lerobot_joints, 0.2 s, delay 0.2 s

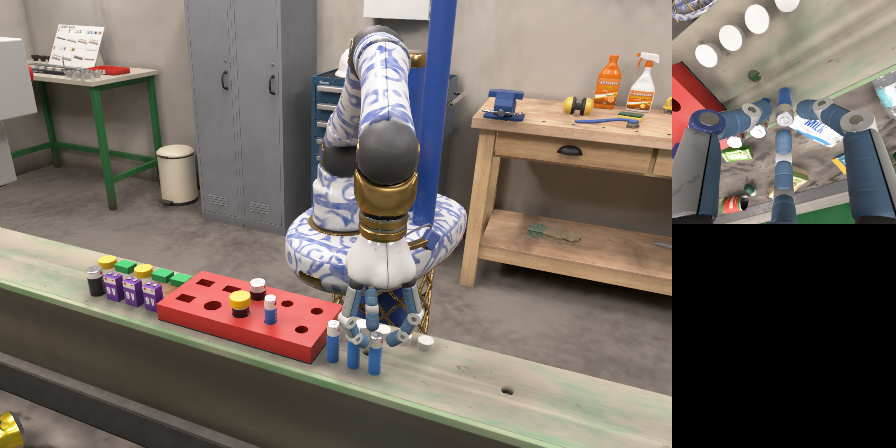R joints -49 40 -15 70 10 71 -9, 484 360 68, -1 -1 -100, 72 69 -1, 28, tips 0 -22 146, 20 11 146, -19 11 146. Torso joints 496. Base. Camera 1004 664 492, -74 -54 -40, -59 80 2
{"j1.pos": -49.0, "j2.pos": 39.9, "j3.pos": -14.8, "j4.pos": 70.5, "j5.pos": 10.0, "j6.pos": 71.5, "j7.pos": -9.4, "grip.pos": 20, "thumb_x.pos": 0.0, "thumb_y.pos": -22.1, "thumb_z.pos": 146.2, "index_x.pos": 19.7, "index_y.pos": 11.1, "index_z.pos": 146.2, "middle_x.pos": -18.9, "middle_y.pos": 10.7, "middle_z.pos": 146.3, "t1.pos": 496.2, "forward.pos": 0.0, "left.pos": 0.0, "turn_left.pos": 0.0}

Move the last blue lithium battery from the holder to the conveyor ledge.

{"j1.pos": -44.6, "j2.pos": 33.3, "j3.pos": -15.4, "j4.pos": 74.9, "j5.pos": 8.7, "j6.pos": 73.6, "j7.pos": -14.4, "grip.pos": 21, "thumb_x.pos": 0.0, "thumb_y.pos": -23.2, "thumb_z.pos": 146.2, "index_x.pos": 20.2, "index_y.pos": 11.3, "index_z.pos": 146.1, "middle_x.pos": -19.1, "middle_y.pos": 10.6, "middle_z.pos": 146.3, "t1.pos": 496.2, "forward.pos": 0.0, "left.pos": 0.0, "turn_left.pos": 0.0}
